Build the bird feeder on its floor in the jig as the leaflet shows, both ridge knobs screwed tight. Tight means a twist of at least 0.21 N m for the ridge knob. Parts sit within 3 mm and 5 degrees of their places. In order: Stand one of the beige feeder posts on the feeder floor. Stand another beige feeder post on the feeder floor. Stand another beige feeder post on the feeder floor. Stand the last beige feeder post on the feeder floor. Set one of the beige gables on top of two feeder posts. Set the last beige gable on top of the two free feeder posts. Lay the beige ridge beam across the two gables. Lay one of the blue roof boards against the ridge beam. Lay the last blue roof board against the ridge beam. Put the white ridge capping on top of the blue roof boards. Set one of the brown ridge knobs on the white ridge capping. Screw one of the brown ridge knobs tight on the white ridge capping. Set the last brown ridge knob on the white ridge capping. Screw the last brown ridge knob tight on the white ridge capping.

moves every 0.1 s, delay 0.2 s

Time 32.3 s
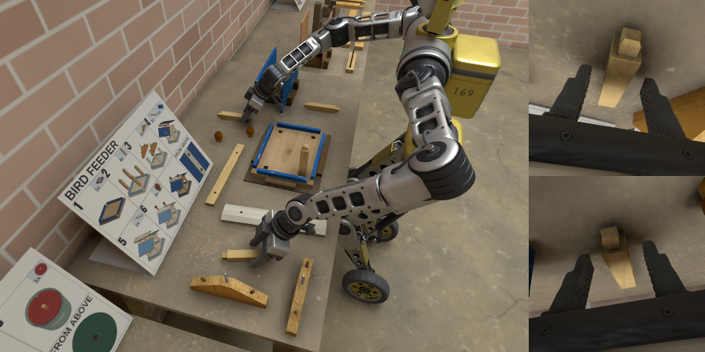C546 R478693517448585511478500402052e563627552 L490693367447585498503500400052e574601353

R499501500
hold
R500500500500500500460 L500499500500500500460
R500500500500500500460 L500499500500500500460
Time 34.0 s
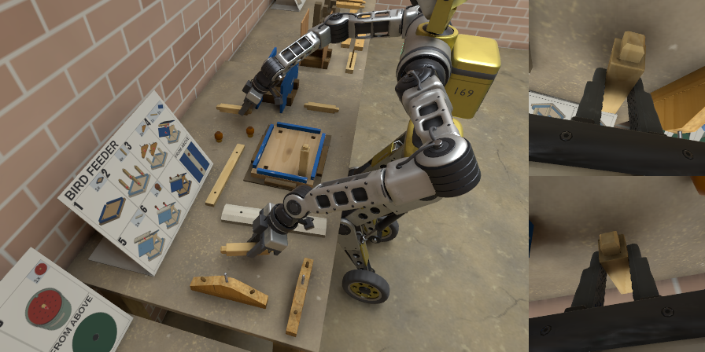C546 R477687517448585512477500403023e562624552 L489687367447585498503499400023e575599353

R502479499493506495500 L501475505504496495500e508497499
R504475498488510493500 L503470513507493490500
R505475496484513491500 L504470521511490486500
R507476495482515489500 L505475528513488484500
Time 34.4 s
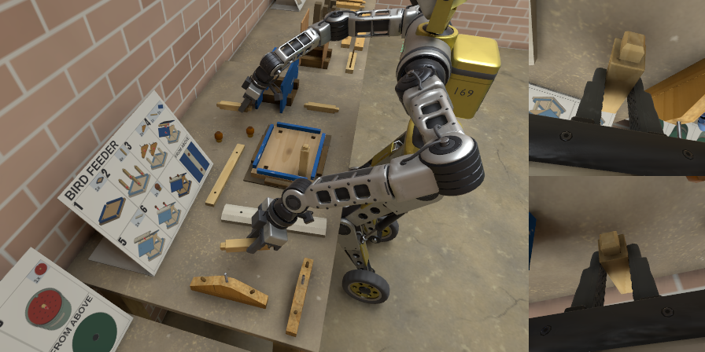C546 R477682517452587509473495404023e562621553 L489681368450587499506502400023e577598353

R509477493482515489500 L506480532513488483500
R510479492483515490500 L506485534513488483500
R512480491482515490500 L505489534513488484500
R513482490482515489500 L505492534512488484500
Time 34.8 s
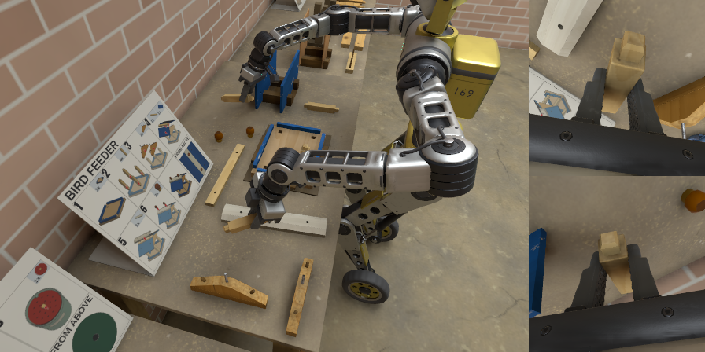C546 R481671515466594494451477416023e562618554 L491670379471595509525516405023e574600353

R515485489482515489500 L505493534512488484500
R516487488482515489500 L505493534513488484500
R516488488482515490500 L506494534513488484500
R517490487482515490500 L506495533513488483500
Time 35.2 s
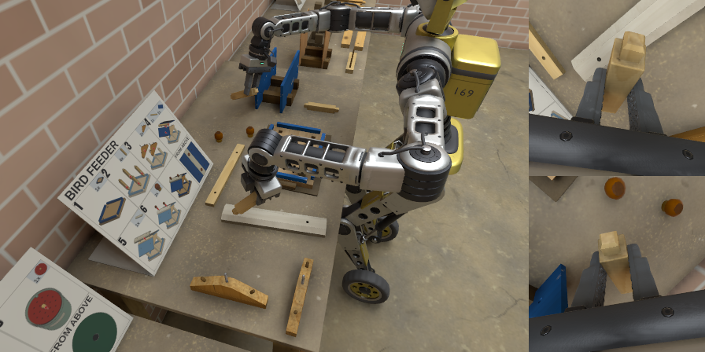C546 R486663510478594475429467438023e563617556 L494666395492597524547525415023e565605356

R518491486482515489500 L505495534513488484500
R518492486482515489500 L504495535513488484500
R518492486482515490500 L504496535512488484500
R519493486482514490500 L504496535512488484500
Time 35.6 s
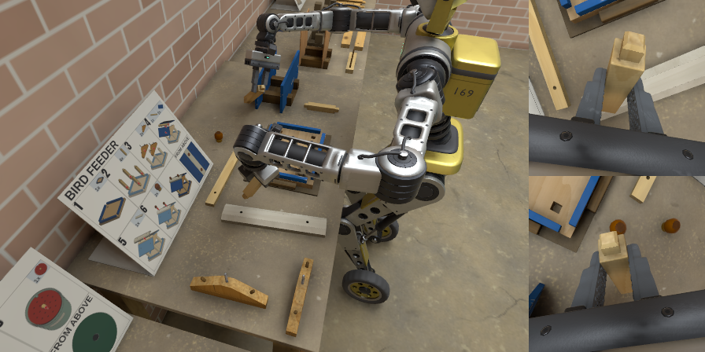C546 R494659504484587454412466466023e566621562 L496663410509590543568526431023e558610359

R519494485482514489500 L504495536513488484500
R519496485482515489500 L504496538513488484500
R520498485482515489500 L503498539513488484500
R520502485482515490500 L503501539512488484500
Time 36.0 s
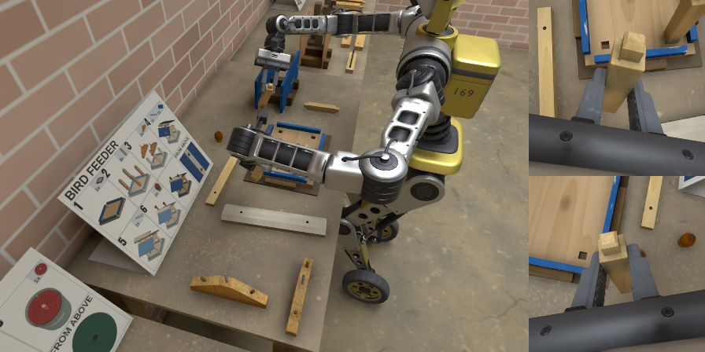C546 R502655498485574435403476495023e572628569 L498661426521576562585517450023e552614362

R518507486483514491500 L503506537511489486500e493508506
R512514491488510493500 L502514527508492490500e493507506
R506519496493506495500 L501520516505496495500
R503520498496502498500 L500520507502498498500
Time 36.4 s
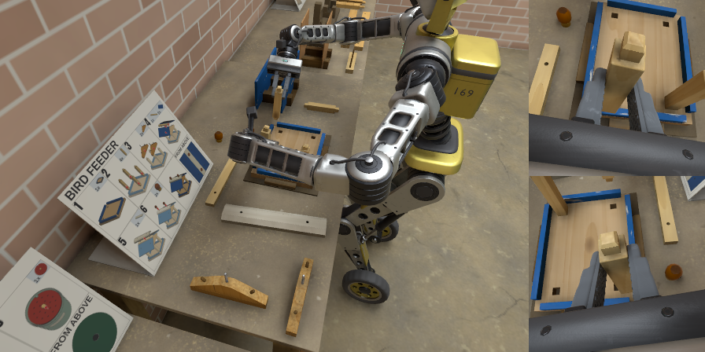C546 R511656492478558421403494522023e581639575 L500662443524558578595503468023e548618365

R501516499 L500517502
R500509500500500500500 L500509500
hold
hold
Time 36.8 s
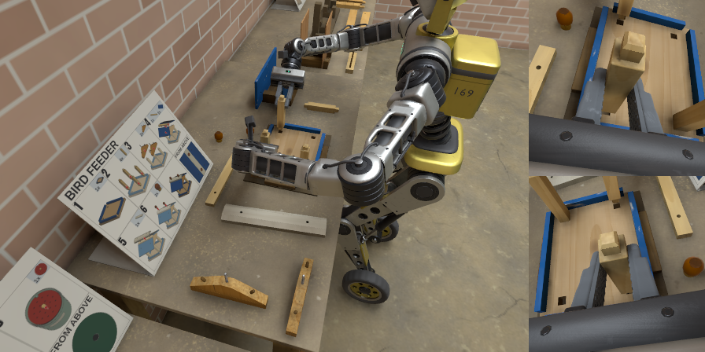C546 R513664490476553418404500528023e585645575 L500670447524553582596500472023e546622367

hold
R500501499 L500501499
R500502499 L501503499
R500504499500501500500 L501504500501500500500
R500504500 L501505500
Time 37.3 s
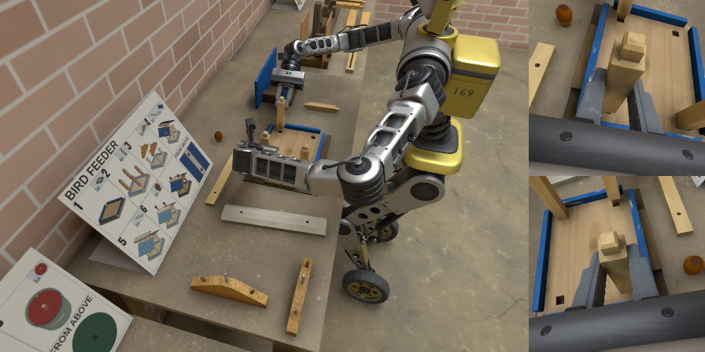C546 R513665490476553419404500528023e585645574 L500671447524553581596500472023e546622367

R500505500 L500506500
R500506501 L500506500
R500507500 L500507500
R500508500 L500508500
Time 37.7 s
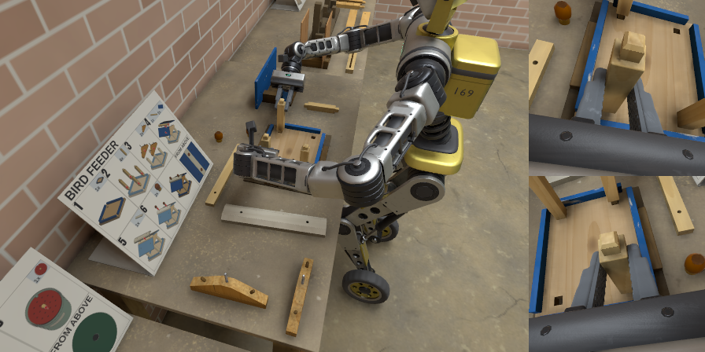C546 R513667490476553419404500528023e586646574 L500673447524552582596500472023e546623367

R500506500 L500507500
R500503500
R500502500
hold
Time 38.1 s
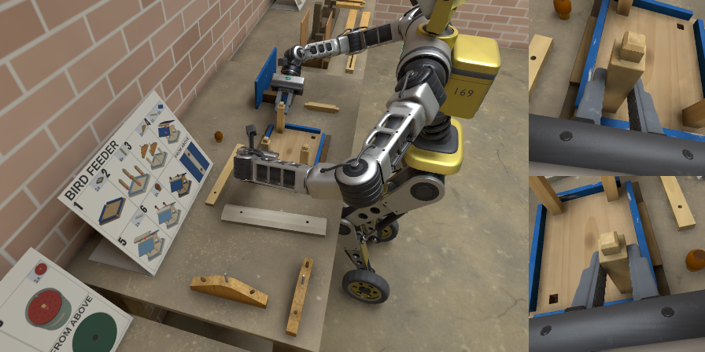C546 R512670490476553419404500528023e586647574 L500676447524552582596500472023e546624368

hold
R500502500501500500525 L500503500499501500525
hold
L500500501500500500500
hold
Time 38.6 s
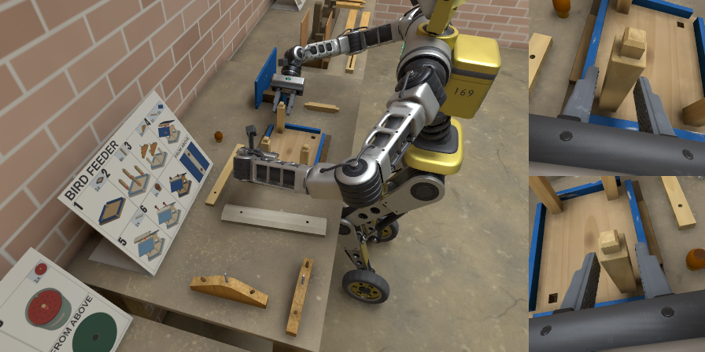C546 R513670490476554419404499528048e586647574 L500677447524553581596500472048e546624368

R502496505 L499497496
R504490514 L497493488
R507485522500498500500 L495488481
R509483527502496501500 L493485476
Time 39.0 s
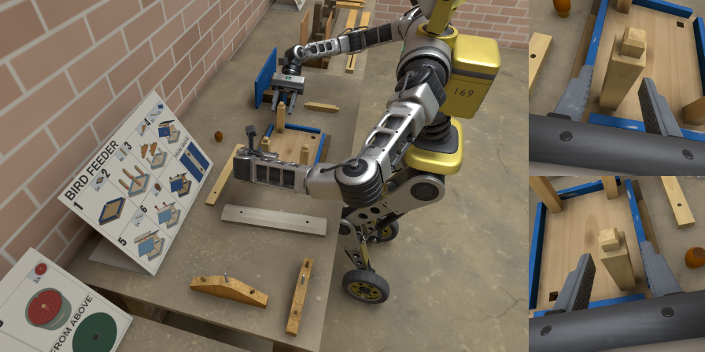C546 R513669492476554419404499528048e586647574 L500676446524553581596500472048e546624368

R512485527506491503504 L491487474
R517488526510485505500 L490493472
R522493524512481507500 L490498473
R526497521513480508500 L491501477
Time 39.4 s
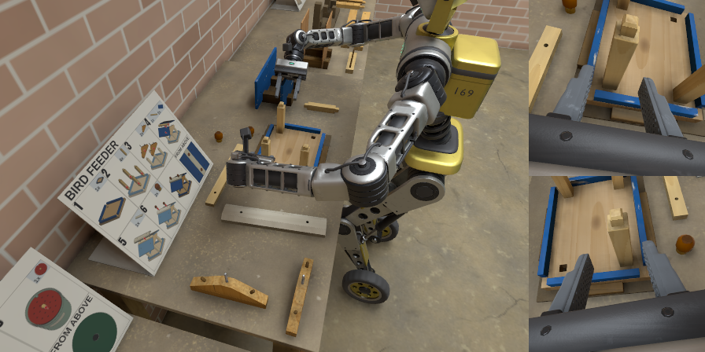C546 R518662503482558420402494518052e590642581 L496670435524553582596500472048e548621366

R528501518514480507500 L493503485
R527503516514480507500 L497502493
R526504515514479507500
R526505515514479507500 L500500500
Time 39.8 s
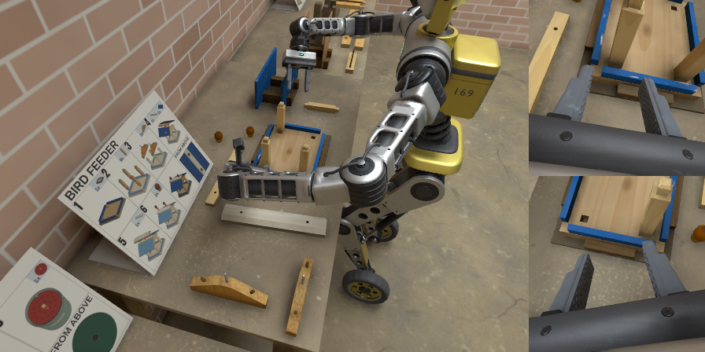C546 R529661512497572431403482486052e592636586 L493670426524553582596500472048e547621366

R525506514514480507500
R525507514514480507500
R525507514513480507500
R525507513513479507500
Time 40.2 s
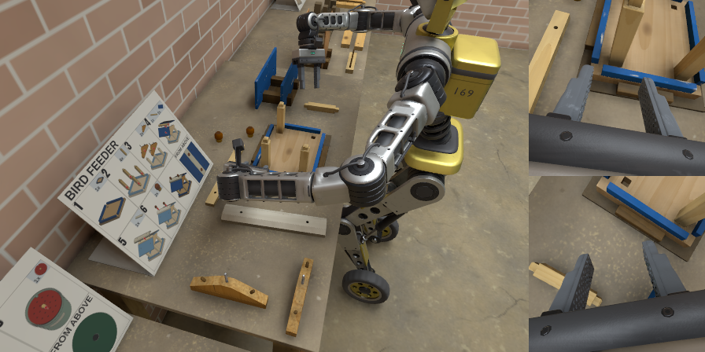C546 R541664519507585448415478453052e594632589 L493670426524553582596500472048e547621366

R524508514514479507500
R524509514514480507500
R525511513514480507500
R524514513514480508500
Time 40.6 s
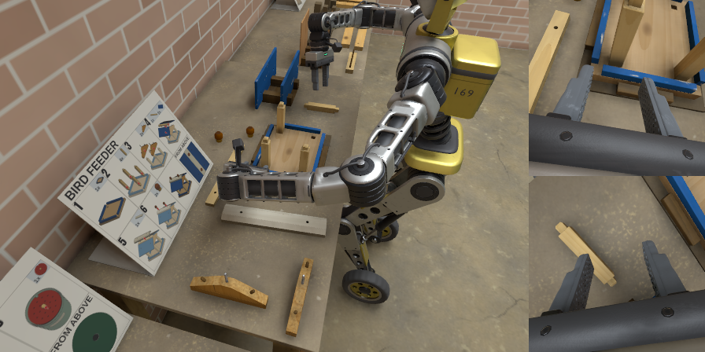C546 R552667525510595470437483425052e596629591 L493670426524553582596500472048e547621366

R520519512513480507500
R515525509512481506500
R509528507510486505500
R504529503506492503500
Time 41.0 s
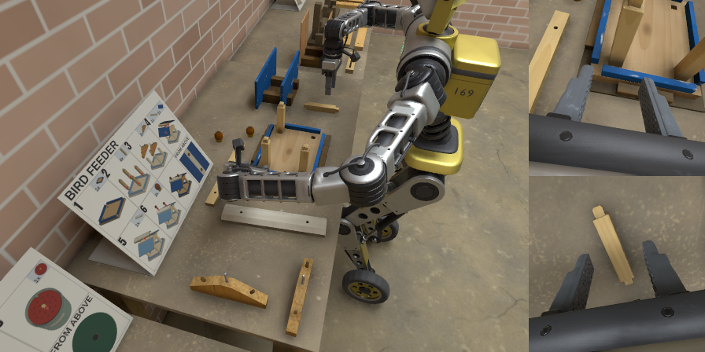C546 R561674530504600492464494407052e600628593 L493670426524553582596500472048e547621366

R501522501
R500510500
hold
R500500500500500500500
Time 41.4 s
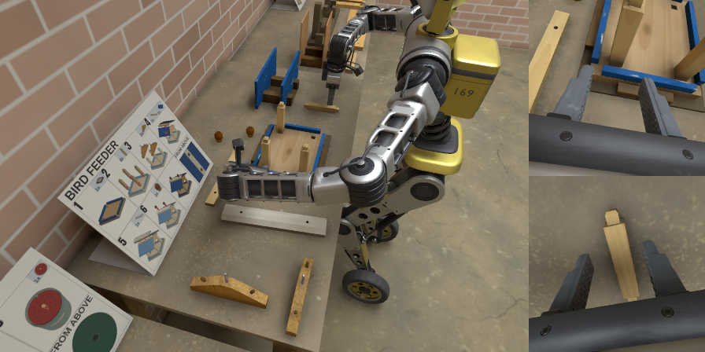C546 R563685532501600500475500403052e601632593 L493670426524553581596500472048e547621366

hold
R500505500
R499514499
R499520499
R499521499
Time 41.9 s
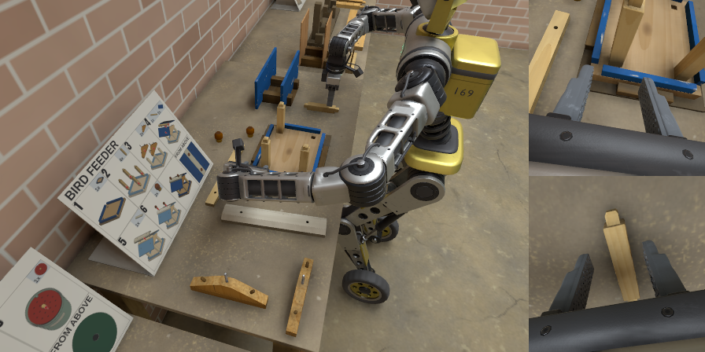C546 R563687532501600500475500403052e601633593 L493670426524553581596500472048e547621366

R499518499500500501500
R499513499
R499508500
hold
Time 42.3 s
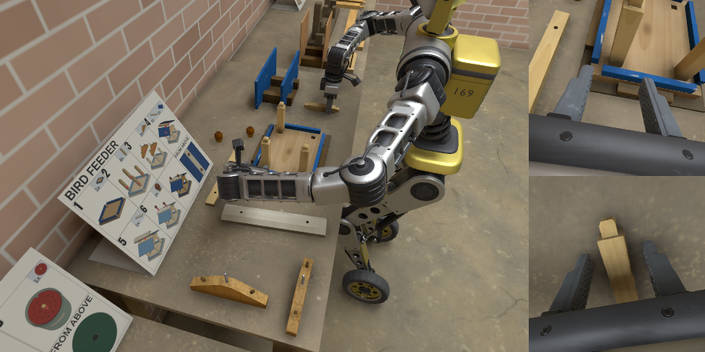C546 R562695531500600500475500403052e602636591 L493670426524553581596500472048e547621366

hold
R500500500500500500460
R500500500500500500460
R500500500500500500460
